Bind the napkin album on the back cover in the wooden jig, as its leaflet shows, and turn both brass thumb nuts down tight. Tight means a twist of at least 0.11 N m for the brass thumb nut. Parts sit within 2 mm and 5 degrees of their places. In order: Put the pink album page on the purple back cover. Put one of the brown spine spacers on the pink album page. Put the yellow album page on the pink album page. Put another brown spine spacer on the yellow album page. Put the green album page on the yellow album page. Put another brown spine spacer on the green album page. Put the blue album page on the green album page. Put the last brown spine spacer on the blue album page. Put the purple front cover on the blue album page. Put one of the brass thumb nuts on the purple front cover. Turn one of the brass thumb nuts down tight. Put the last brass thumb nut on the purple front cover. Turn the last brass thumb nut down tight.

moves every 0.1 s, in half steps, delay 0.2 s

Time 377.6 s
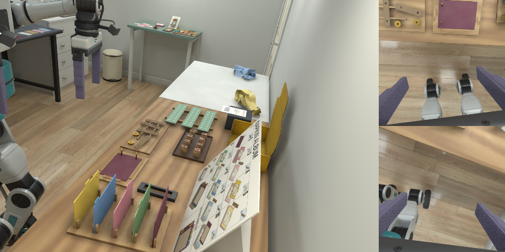C528 R397592397500600500495500400128e340524348 L433595473500600500495500400128e413539545

hold
B504500503
B516500509
B531500518
B543501526
R506502502 B552502531
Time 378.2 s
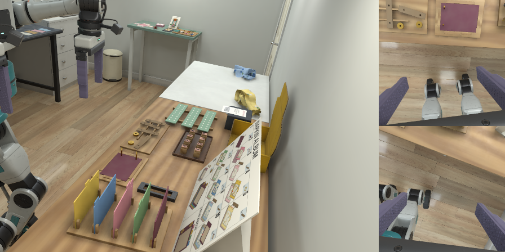C528 R406591399500600500498500400128e350524348 L439594476500600500498500400128e417539547

B556502533
L500500502 B555501532
B549501529
B539501524
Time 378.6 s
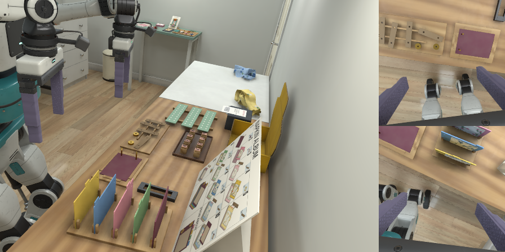C528 R438592408500600500508500400128e387524352 L463595488500600500508500400128e434539556

B527501516
L496498498 B512500507
hold
hold
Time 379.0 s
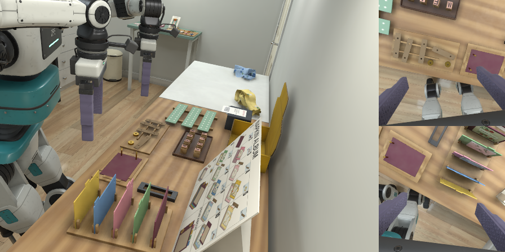C528 R455592414499600500513500401128e407524355 L476595495499600500513500401128e443539562

hold
R502500500
hold
hold
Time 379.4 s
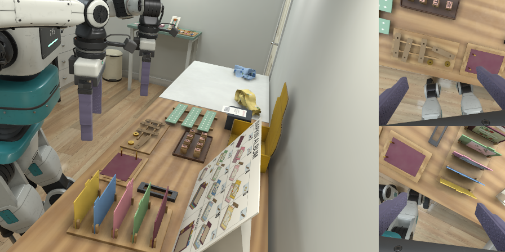C528 R454592413500600500513500401128e406524355 L475595494500600500513500401128e442539561

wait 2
E495505
E477525
E452553
E433574
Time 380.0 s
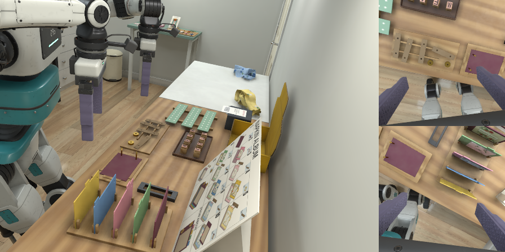C528 R454591413500600500513500401128e406524355 L475595494500600500513500401128e442539561

E432575
E451554
hold
hold
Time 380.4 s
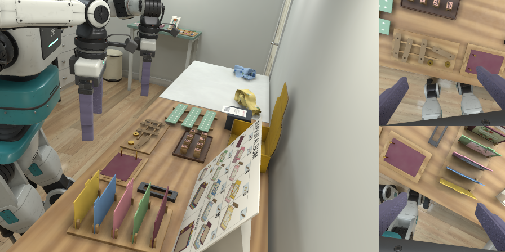C528 R454591413500600500513500401128e406524355 L475595494500600500513500401128e442539561

hold
hold
hold
hold
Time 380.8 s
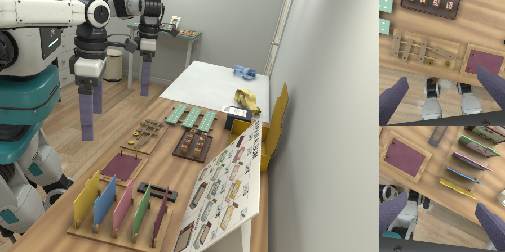C528 R454591413500600500513500401128e406524355 L475595494500600500513500401128e442539561

R501502498500504500460 L500502498500506500488
R505504497500512500460 L499504494500512500500
R511506493500522500460 L497506488500522500500
R516510488500530500500 L498510484500534500500
R520516483500542500460 L497514480500546500500
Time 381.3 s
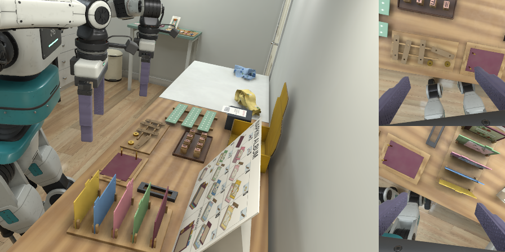C528 R455592412500600500504500400105e406524355 L474595493500600500503500400116e443540560

R523520478500552500460 L496516476500556500500
R526522473500562500460 L493520473500564500500
R530526472500570500460 L493522471500568500500e508512475
R532526471500572498500 L492520469500570500500e505510480
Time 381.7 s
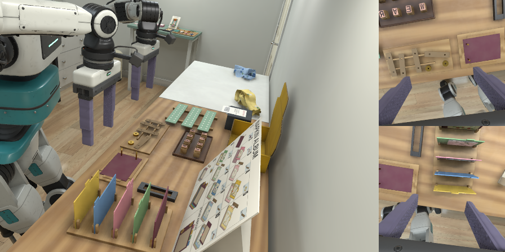C528 R460596407499600500465500406088e407524355 L473599488500600500462500407116e445543556

R532526471500572498500 L492520469500570500500e506510476
R532526471500572500500 L495520470500570498500
R532526471500574500460 L495522470500572498500
R534526473500574498500 L492522469500572500500
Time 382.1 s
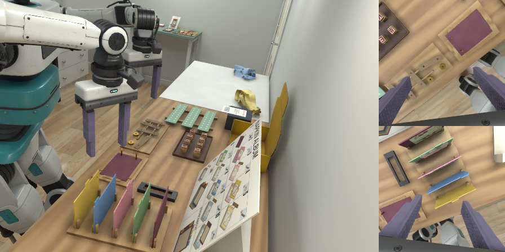C528 R467602401499600501420500440052e408523356 L472604481500600500420500440116e446546551

R534526473500570498500 L494520468500570500500
R531528474500564500500 L492518469500566500500
R526528479500556498500 L493516473500560500500
R520538483500544498500 L495514479500548500500e501504485
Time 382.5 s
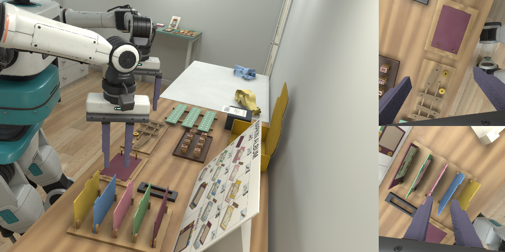C528 R474609395499600501401500490034e412522358 L470608474500600500400500490116e447550545

R515544486500534498500 L496512484498538500500e500500492
R508542492500520500500 L498508490498526500500e500500494
R503534497 L499504494500514500500e500502494
R502518500 L500502498500506498500
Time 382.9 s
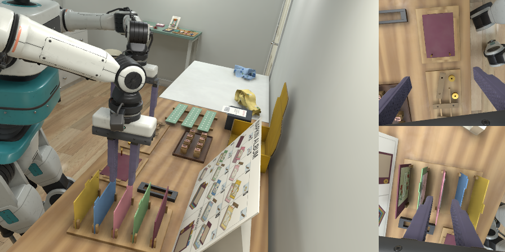C528 R477618392500600500401500516034e416523359 L469611471499600500402500521116e447550542

hold
L500500500500500500500
hold
hold
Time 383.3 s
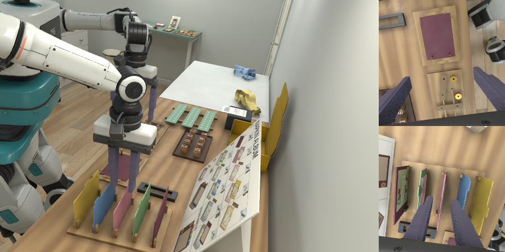C528 R478620392500600500401500516034e417524359 L469611470500600500403500524116e447551542

R500510502
R501522504
R501536504
R503548503
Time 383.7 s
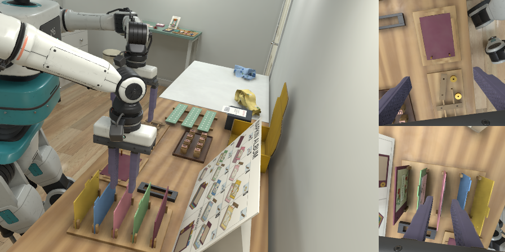C528 R478622392500600500401500516034e418524360 L469611470500600500403500524116e447551542

R501552504
R499548504
R499538502
R500526502
